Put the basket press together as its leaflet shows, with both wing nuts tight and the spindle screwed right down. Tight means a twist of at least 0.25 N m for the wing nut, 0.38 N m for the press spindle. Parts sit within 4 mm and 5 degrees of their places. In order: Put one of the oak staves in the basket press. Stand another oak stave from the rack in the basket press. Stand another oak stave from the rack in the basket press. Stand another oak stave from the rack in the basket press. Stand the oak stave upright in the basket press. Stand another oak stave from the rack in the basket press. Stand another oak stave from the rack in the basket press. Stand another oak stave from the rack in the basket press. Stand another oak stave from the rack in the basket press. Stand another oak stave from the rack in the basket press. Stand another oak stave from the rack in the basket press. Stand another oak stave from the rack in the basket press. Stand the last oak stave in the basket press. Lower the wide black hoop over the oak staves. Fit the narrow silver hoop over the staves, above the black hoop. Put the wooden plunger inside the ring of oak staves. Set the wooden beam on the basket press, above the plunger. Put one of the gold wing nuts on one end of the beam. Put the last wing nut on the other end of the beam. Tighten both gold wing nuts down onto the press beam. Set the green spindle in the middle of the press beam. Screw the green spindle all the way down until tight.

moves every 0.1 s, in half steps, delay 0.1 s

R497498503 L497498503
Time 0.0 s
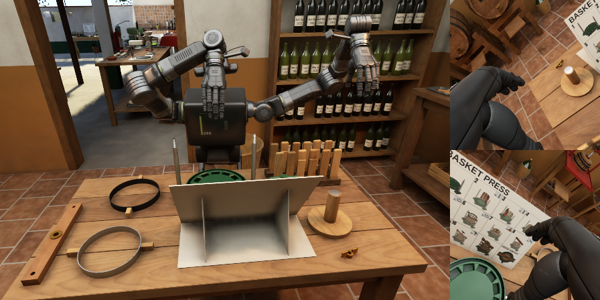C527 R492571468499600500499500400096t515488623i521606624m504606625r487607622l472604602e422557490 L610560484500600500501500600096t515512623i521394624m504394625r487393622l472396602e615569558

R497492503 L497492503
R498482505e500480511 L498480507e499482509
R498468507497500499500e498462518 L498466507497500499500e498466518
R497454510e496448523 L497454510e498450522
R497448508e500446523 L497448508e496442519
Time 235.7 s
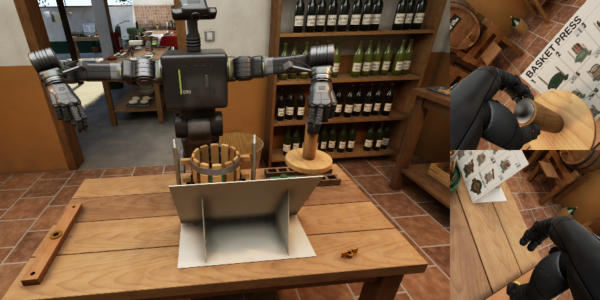C527 R376579458499600500570500429058t515511624i524584625m507583625r490541566l479539559e328552542 L560576445501600500520500598032t516477624i525431625m508431625r490457556l478458551e594544539

L410452522501516502500
L407464521500516500500
L405468521500514500500
L402474525500514500500e481474473
L403480531501514502500e479472474
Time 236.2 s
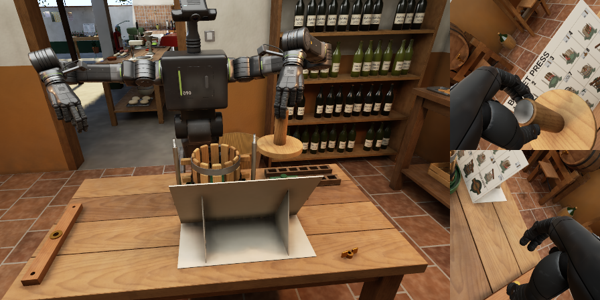C527 R376579458499600500570500429058t515511624i524584625m507583625r490541566l479539559e328552542 L536567450501600500533500594032t516477624i525431625m508431625r490457556l478458551e590538532

L404486535501514502500e479476474
L405492537499516503500e479482474
L404500541498516501500
L408508544500514500500
L409514548500512500500
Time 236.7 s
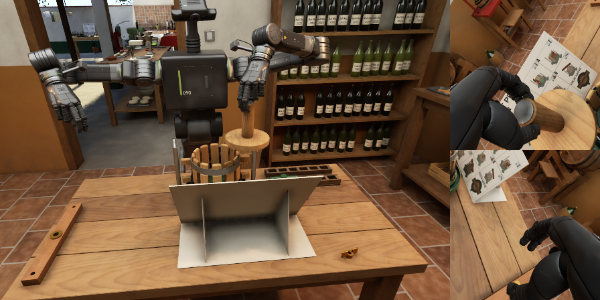C527 R375579458499600500570500429058t515511624i524584625m507583625r490541566l479539559e328552542 L511566459501600499545500589032t516477624i525431625m508431625r490457556l478458551e584533525

L415524552501510502500
L419532557e470482471
L434538556e473486474
L454540548500500500500
L472542534
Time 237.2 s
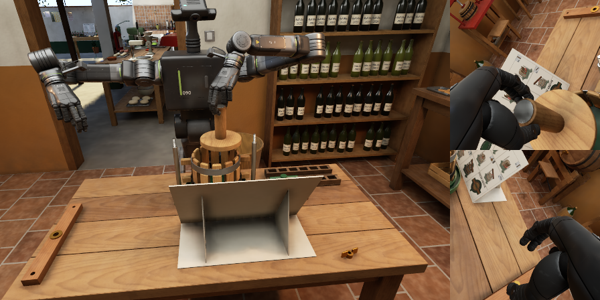C527 R375579458499600500570500429058t515511624i524584625m507583625r490541566l479539559e328552542 L490574473501600499550500586032t516477624i525431625m508431625r490457556l478458551e578531518

L486540520
L495532510
L500514504
hold
L503496501
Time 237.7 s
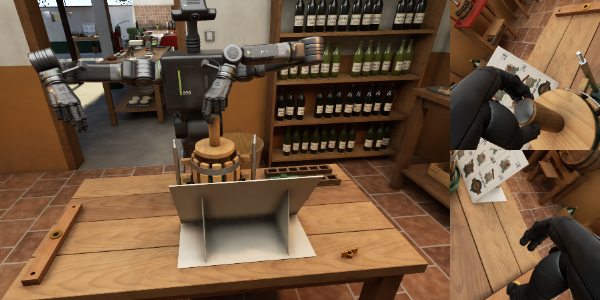C527 R375579458499600500570500429058t515511624i524584625m507583625r490541566l479539559e328552542 L487582476501600500550500586032t516477624i525431625m508431625r490457556l478458551e577533515

L503496501
hold
hold
hold
Lt507456480m497524489
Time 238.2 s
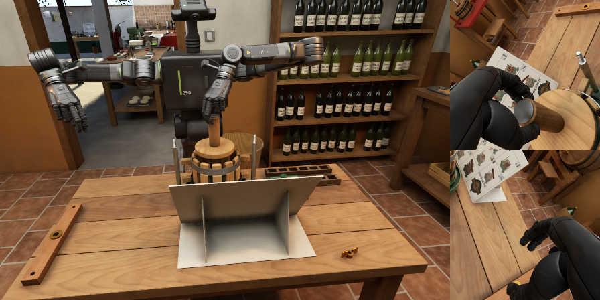C527 R375579458499600500570500429058t515511624i524584625m507583625r490541566l479539559e328552542 L487582476501600500550500586032t516477624i525431625m508431625r490457556l478458551e577533515

L504498500
hold
Li496526491m502520491
Lt501455479m503518491
hold
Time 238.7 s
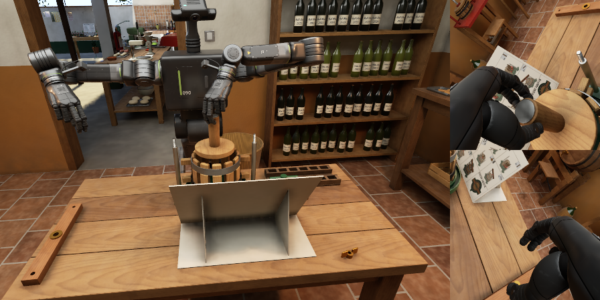C527 R375579458499600500570500429058t515511624i524584625m507583625r490541566l479539559e328552542 L487582476501600500550500586030t521477624i524430626m504434625r490457556l478458551e577533516

L504498500
L506506500t499455479i496526490
L507518497
L506526498
L502532499
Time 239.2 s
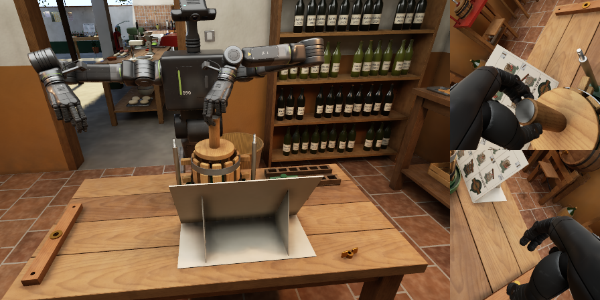C527 R375579458499600500570500429058t515511624i524584625m507583625r490541566l479539559e328552542 L488585476501600500550500586031t518477624i526431625m506432625r490457556l478458551e578535515

L501544502
L503558503e496526491
L503570503e498530490
L501576502
L501580502t503456480
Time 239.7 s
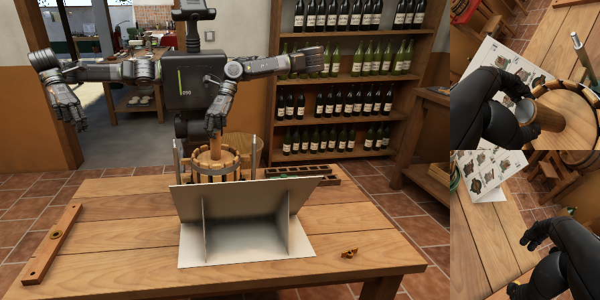C527 R375579458499600500570500429058t515511624i524584625m507583625r490541566l479539559e328552542 L488600476501600500550500586031t516477624i526431625m506432625r490457556l478458551e578543513

L501574502
L503566503
L501554502
L503540501e496522495
L503526501e494510496
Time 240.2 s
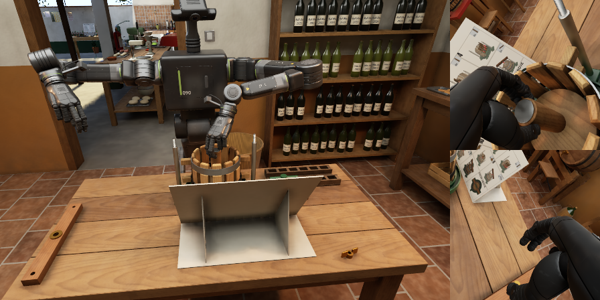C527 R375579458499600500570500429058t515511624i524584625m507583625r490541566l479539559e328552542 L488618476501600500550500586031t516477624i526431625m506432625r490457556l478458551e577554510

L503512501
hold
hold
hold
R498516490500514500500t500495500i500505500m500505500 L501500502
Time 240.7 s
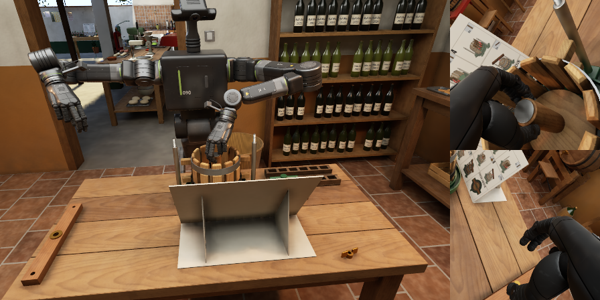C527 R375579458499600500570500429058t515511624i524584625m507583625r490541566l479539559e328552542 L488620476501600499550500586031t516477624i526431625m506432625r490457556l478458551e577554510

R493534481500530500500t500494500i500506500m500506500 L499498503
R489544476500538500500 L497500503
R488540475500538500500 L499504503t502466488i495520494m499516494
R489540476500538500500 Lt501488497i498507498m500506498
R488540475498540501500t500499500 L503502501t501500500i500499500m500499500
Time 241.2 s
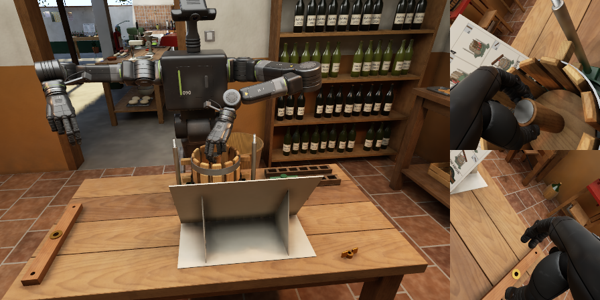C527 R372590452499600501546501411069t515505624i524589625m507589625r490541566l479539559e327553542 L487620476501600499550500586032t515478624i525431625m506432625r490457556l478458551e576554510

R488540475498540501500 Lt501501500i501499500
R487540473498540501500 L504496500t500501500i501498500m501498500
R490540474500538500500 L511472502t500501500i500498500m501498500
R491540476500540500500 L521442505t500505500i500495500m500495500r500501501l500501501
R489540476498540501500 L544422509t500509500i499489500m500489500r500503503l500500503
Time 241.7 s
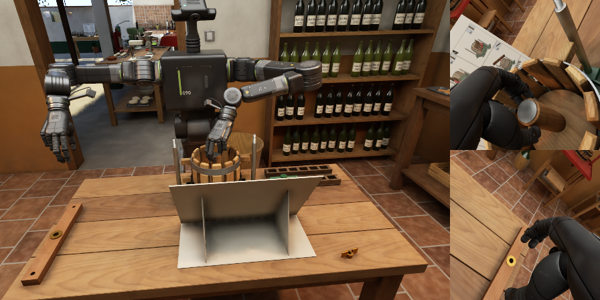C527 R368601445500600501512501401070t515504624i524589625m507589625r490541566l479539559e328553538 L489615476501600500550500586040t515481624i526426626m507427625r490458556l478458551e578551512

R489540476499540503500 L568422515499500498500t500510500i498487500m500488500r500502506l501502505
R489540476501540502500 L587428514t500506500i498493500m500493500l500501503
R488540475500540500500 L597438512i499499500r500500503l501502504
R486542475500540500500e513488463 L601446506501502502500i499502500r500500502e556494611
R486540475498540501500 L600454504503504501500r500500502l501501503
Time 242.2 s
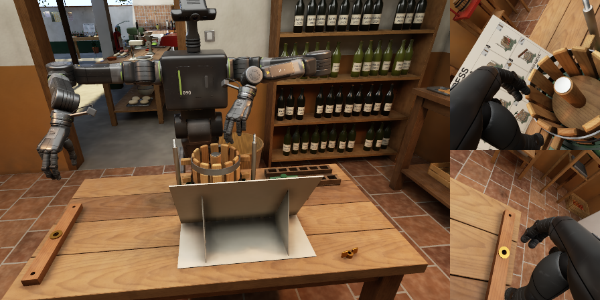C527 R365612439500600501476501403070t515504624i524589625m507589625r490541566l479539559e331551530 L510598479501600499551501586059t515490624i524416626m507417625r490460562l479461557e593545536

R485538473498540501500 L601458502502506499500t500499500r500500502
R485540473500540500500 L603460499500506500500r500500502
R486540475500540500500 L603462495500506500500r500500502l500500501
R489542476500538500500 L605462494500506500500
R489542476501538502500 L607466493502506499500
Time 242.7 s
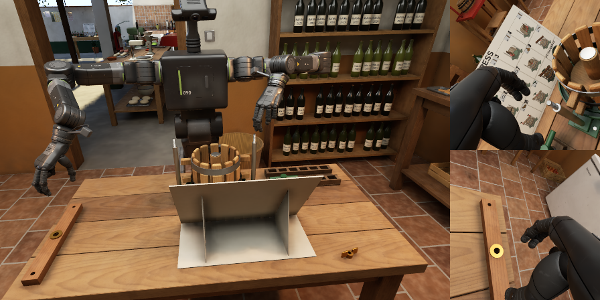C527 R361623432500600501444501417070t515504624i524589625m507589625r490541566l479539559e336551518 L537588478500600499555501584058t515490624i524417626m507417625r490460566l479461560e600550558

R489542476501540502500 L607468493502506499500
R489544476498540501500e537506445 L608472491
R490546478498540501500 L607474489
R492544479500538500500 L593478490
R494546479500540500500 L575484495
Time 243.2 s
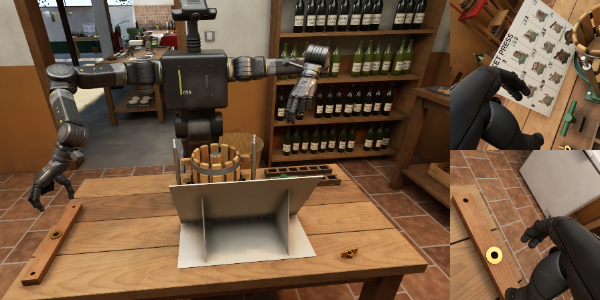C527 R359635426500600501419501442070t515504624i524589625m507589625r490541566l479539559e346554505 L563581476500600500557500582058t515490624i524417626m507417625r490460566l479461560e601553566

R491544478500540500500 L542492497
R491546478500540500500 L515496499
R492546479500538500500
R492546479498538501500
R491544482499538503500
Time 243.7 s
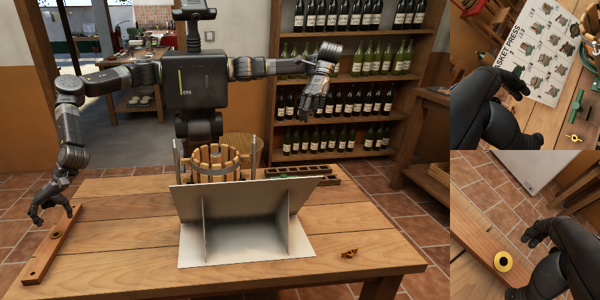C527 R357647420501600501404501474070t515504624i524589625m507589625r490541566l479539559e358562493 L569580475500600500557500582058t515490624i524417626m507417625r490460566l479461560e601553566

R494540483501534502500
R496524491500522500500
hold
hold
R499498503
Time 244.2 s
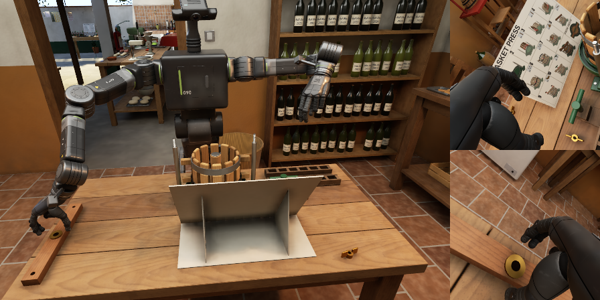C527 R356653418500600501400500490070t515504624i524589625m507589625r490541566l479539559e365568489 L569580475500600500557500582058t515490624i524417626m507417625r490460566l479461560e601553566

hold
hold
L498498501
L496498501
hold
L497496503
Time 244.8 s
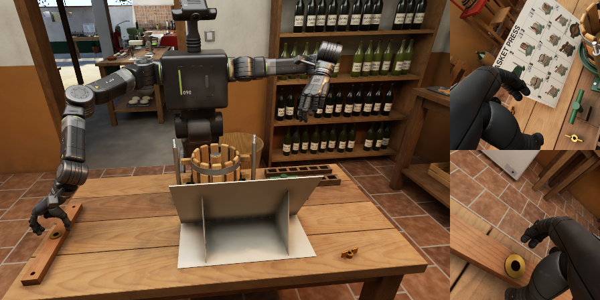C527 R356653418500600501400500490070t515504624i524589625m507589625r490541566l479539559e365568489 L569580475500600500557500582058t515490624i524417626m507417625r490460566l479461560e601553566

hold
hold
R495516504500498500500
R491534505e507514497
R491540505
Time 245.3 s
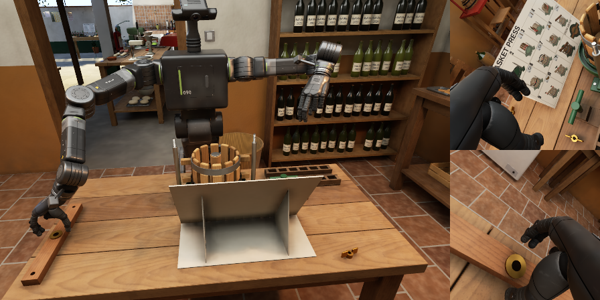C527 R355657418500600501401500489070t515504624i524589625m507589625r490541566l479539559e366570489 L569580476500600500557500582058t515490624i524417626m507417625r490460566l479461560e601553566

R496532501
R501518502
R501506502
hold
hold
hold
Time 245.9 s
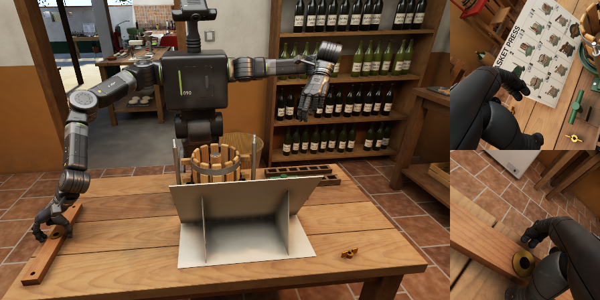C527 R355661418500600501401500489070t515504624i524589625m507589625r490541566l479539559e368573488 L569580475500600500557500582058t515490624i524417626m507417625r490460566l479461560e601553566

R500500500t500504500i500497500m500497500
R500502500498498501500t500509500i500491500m500492500
Rt500513500i500487500m500488500
Rt500512500i500488500m500488500
Rt500511500i500488500m500488500
Rt500505500i500489500m500489500
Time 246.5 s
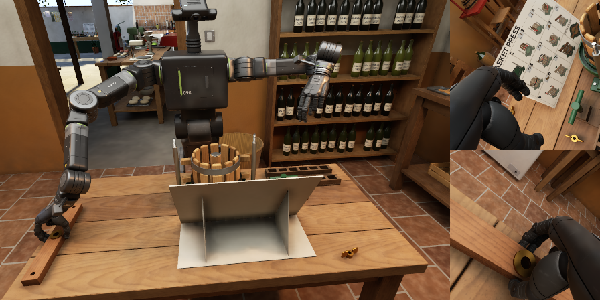C527 R355662418500600500401500488042t515517624i524574625m507574626r490541566l479539559e368573488 L569580475500600500557500582058t515490624i524417626m507417625r490460566l479461560e601553566

Rt501510498i499496499m500496498r500500499l500500499
Rt502528492i498489497m499489495r500500497l500500498
Rt505545483i497482494m499483491l501500497
R498494501t505544483i498480494m499481492r500500497
R498476501t505546481i498475492m499476490r500500497l501501497
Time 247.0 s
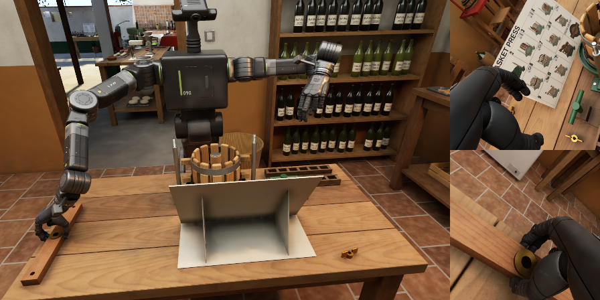C527 R355662418500600500401500488038t515520624i523573625m506573625r490540563l479539557e368573488 L569580475500600500557500582058t515490624i524417626m507417625r490460566l479461560e601553566

R498454501t505545481m499476491
R498444501r500500497l500501498 L499498503
R498450501l500500498
R501468502r500501497l500500498
hold
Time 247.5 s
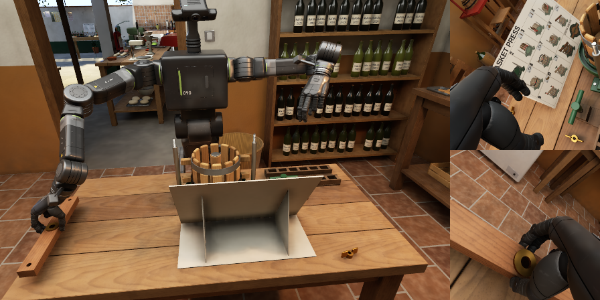C527 R355651418500600500401500488037t515520624i525572625m507572625r490541559l479540553e364567490 L569580475500600500557500582058t515490624i524417626m507417625r490460566l479461560e601553566

Rr500501498l500501498
hold
R503494503
R521480515500496500500t506546480r499501499l500501499
R545464528500490500500e478466510
R566450537500480500500e473454515
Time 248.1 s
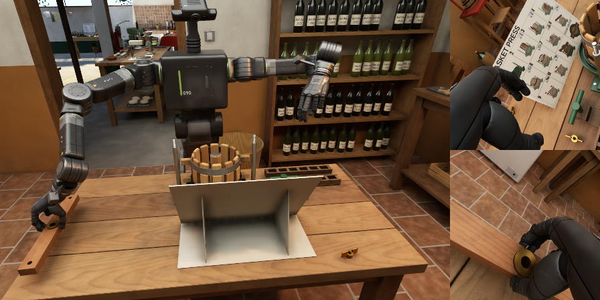C527 R358649420500600500401500486037t515520624i525572625m507572625r490542556l478541551e361564491 L568580475500600500557500582058t515490624i524417626m507417625r490460566l479461560e601553566

R578444541500472500500e474452516
R580442542502468499500
R582442539502466499500
R581444537501466497500
R583444537499466498500
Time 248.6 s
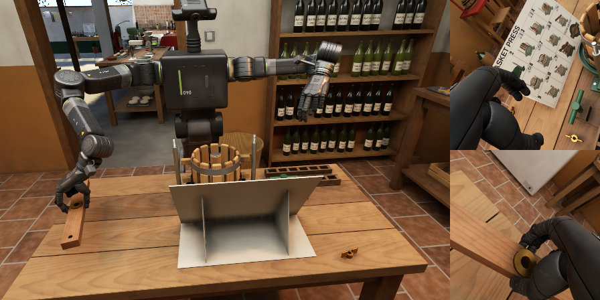C527 R378636429499600500408500461037t515520624i525572625m507572625r490542556l478542551e355554495 L569580475500600500557500582058t515490624i524417626m507417625r490460566l479461560e601553566

R582446539502468499500e501466502
R583444539502466499500
R583442537502466499500
R584442534500466500500
R584442534500466500500e518468491 Le498500501
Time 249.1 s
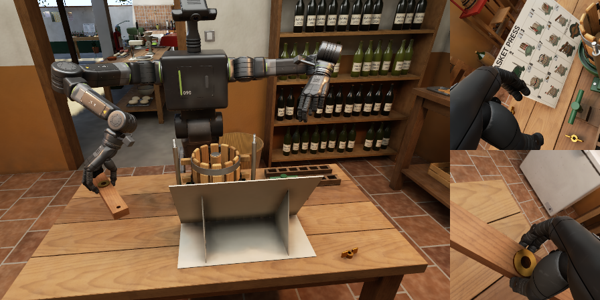C527 R399622439500600501423500436037t515520624i525572625m507572625r490542556l478542551e356546495 L569580475500600500557500582058t515490624i524417626m507417625r490460566l479461560e601553566

R586442533502466499500e522464490
R584442534502466499500e525468488
R585444536502466499500e525470488
R584446534499466498500e532466488
R588446533499466498500t507546480r500501500
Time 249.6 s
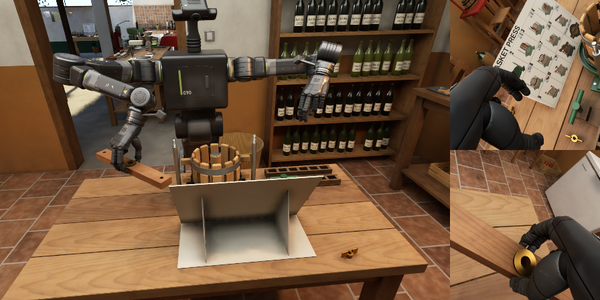C527 R422608448499600501446500416037t515520624i525572625m507572625r490542556l478542551e363538492 L569580475500600500557500582058t515490624i524417626m507417625r490460566l479461560e601553566

R588450533502466499500
R589454532502468499500
R587458531502468499500e549470483
R585458532499466498500
R586462535499466498500
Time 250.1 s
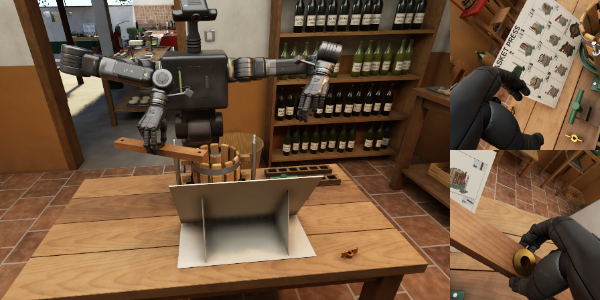C527 R445597455499600501473501404037t516520624i525572625m507572625r490543556l478542551e375530488 L569580475500600500557500582058t515490624i524417626m507417625r490460566l479461560e601553566

R590466538500466500500
R592470539502466499500e565480486
R591476542502468499500e566480487
R590482545499476498500e577486488
R589490547499486498500e586488488
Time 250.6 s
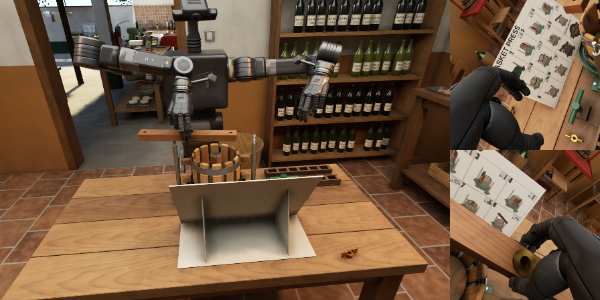C527 R469590465498600501503501400037t516520624i525572625m507572625r490543556l478542551e392526484 L569580475500600500557500582058t515490624i524417626m507417625r490460566l479461560e601553566

R574498542e581492492
R558504533e569498495
R540514525e552504495
R530518523
R514512514
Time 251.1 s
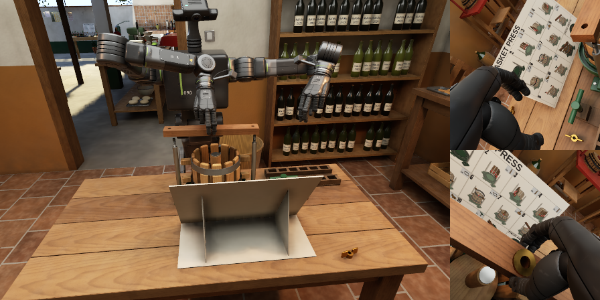C527 R485592474499600501506501400037t516520624i525572625m507572625r490543556l478542551e409526482 L569580475500600500557500582058t515490624i524417626m507417625r490460566l479461560e601553566

hold
R498496501499498498500
hold
hold
hold
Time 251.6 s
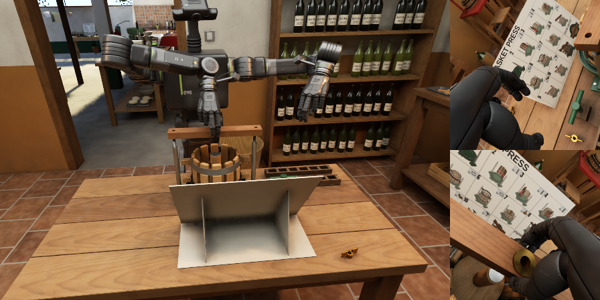C527 R487593476500600501507501400037t516520624i525572625m507572625r490543556l478542551e410526482 L569580475500600500557500582058t515490624i524417626m507417625r490460566l479461560e601553566

hold
hold
R496496501
hold
R496496501
R496496501
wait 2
R497500503
R495504504501498502500
R496508506
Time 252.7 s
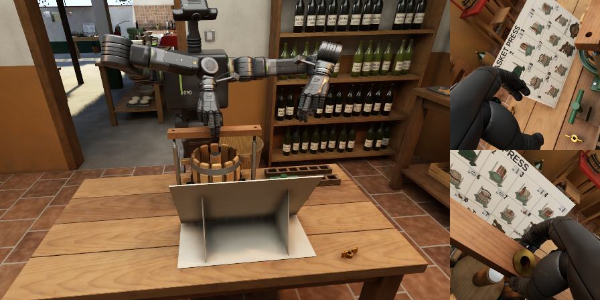C527 R486594476499600501508501400037t516520624i525572625m507572625r490543556l478542551e409526482 L569580475500600500557500582058t515490624i524417626m507417625r490460566l479461560e601553566

R497508503500498500500
hold
hold
hold
R500496500
R499496498
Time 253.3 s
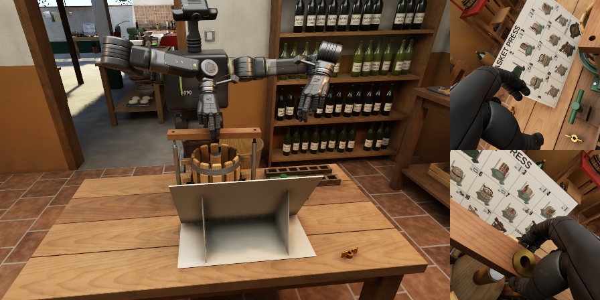C527 R486595476499600501509501400037t516520624i525572625m507572625r490543556l478542551e409527482 L569580475500600500557500582058t515490624i524417626m507417625r490460566l479461560e601553566

R500496500
R501496502
R501496504
R500496504
R498496505
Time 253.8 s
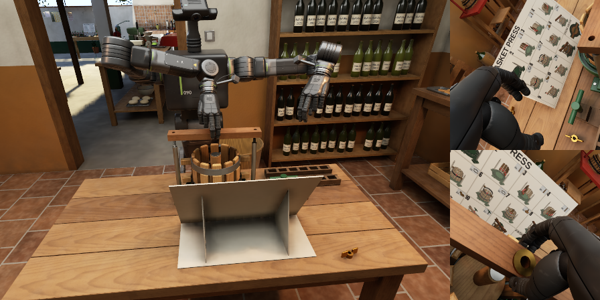C527 R487595476499600501508501400037t516520624i525572625m507572625r490543556l478542551e410527482 L569580475500600500557500582058t515490624i524417626m507417625r490460566l479461560e601553566

R496498506
R493498503
R492498501
R494498500
R497496499
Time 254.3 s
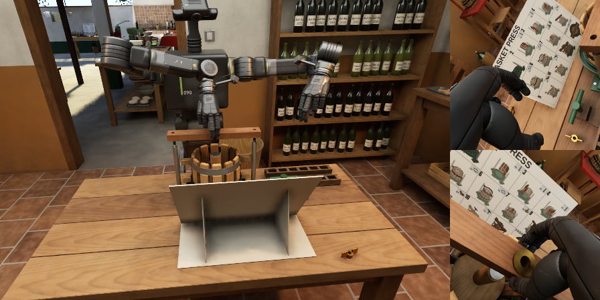C527 R486595476499600501509501400037t516520624i525572625m507572625r490543556l478542551e409527481 L569580475500600500557500582058t515490624i524417626m507417625r490460566l479461560e601553566

R500496496
R503496497
R504498500
hold
R501496504
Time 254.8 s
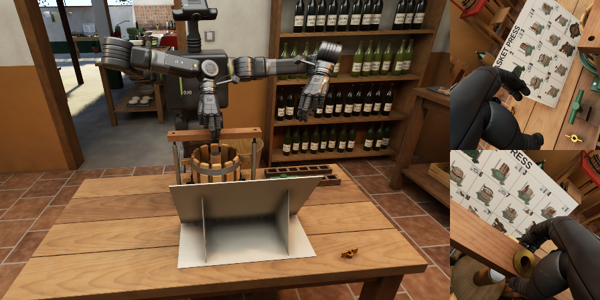C527 R487596476499600501509501400037t515520624i525572625m507572625r490543556l478542551e410528481 L569580475500600500557500582058t515490624i524417626m507417625r490460566l479461560e601553566

R502496506
R500496504
R497496503
R496496501
hold
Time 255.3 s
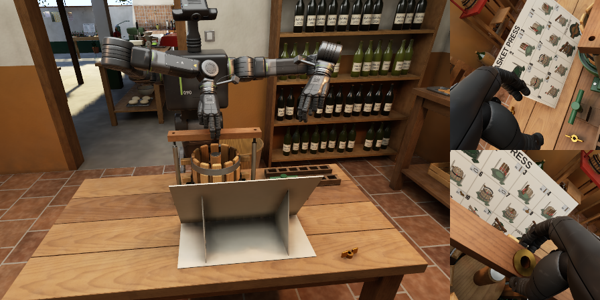C527 R487596476499600501509501400037t516520624i525572625m507572625r490543556l478542551e410528481 L569580475500600500557500582058t515490624i524417626m507417625r490460566l479461560e601553566

hold
R496512501 L500528500501502502500t500497500i500502500m500503500
R497528503 L506560498501504504500t500491500i500508500m500508500
R497532503t504546480i496475492 L508590499504504505500t500498500i500501500m500501500
R497526503t503536488i497481495m499482494e505510496 L509602496504504505500t500487499i500506499m500506499r500499499l500500499
R497514503t501513498i499493499m500494499e506502500 L511610496505506507500t500499500i500503500m500502500r500500501l501500500
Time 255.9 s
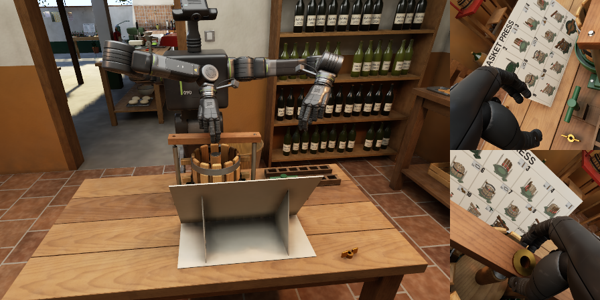C527 R487601476499600501509501400037t515520624i524572625m507572625r490543556l478542551e411531480 L570594475498600502559500581049t515484624i524421626m507421625r490460566l479461560e601555567

R497502503t501499500i501500500m500501500 L513610495505506507500t500497500i500505500m500505500r500500501
Rt501499500i501501500 L516608496502506506500t500499500i500501500m500501500
R494490502t500499500i500502500m500501500 L516610498502506506500t501480496i499509498m499509498r500500498l500499498e500504472
R482468503t500498500i500502500m500501500 L515610499504506505500t500499500i500502500m500502500r500500499l499500500e498506462
R464446501t500494499i500505499m500505499r500499501l500499501 L509610496504506505500t500494499i500505500m500504500l500500499e495508455
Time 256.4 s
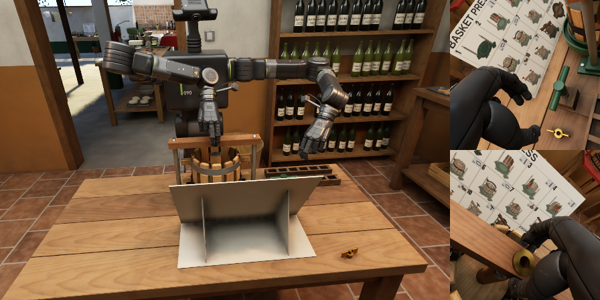C527 R486601476499600501509501400043t516517625i525575626m507575626r490543556l478542551e409529481 L574623474492599507563500577026t516470623i523430624m506429624r490460565l479461559e601557561

R434444495t500491500i499510500m500511499r500500503 L506610498504506505500t499509502i501498501m500498501r500500501l500500501e492518447
R410450488500498500500t500489500i499513500m499513500r500499504l500499504 L504606499504504505500e490524446
R394464485500490500500t499493500i499508500m499507500r500497505l501499503 L502592499503504503500e489528455
R391474484500482500500t499497500i499502500r500498506l501499506 L500574500e490528463
R393482483500474500500 L498540501501502502500i500499500
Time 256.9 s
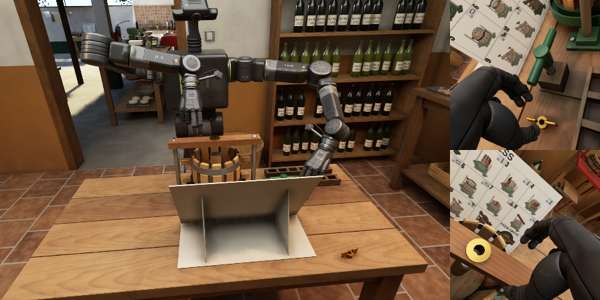C527 R466590474499600501513501401067t515506624i524588625m506587625r490540561l478540554e382525487 L576650473488599511567500574035t515478625i524428625m506428625r490460566l479461559e598563548

R393486483500470500500t500501500r500501503l501499504 L499512503
R392486486501468502500r500500502l500500502
R387486486500466500500e373540592
R387488484500466500500
R387490486500466500500
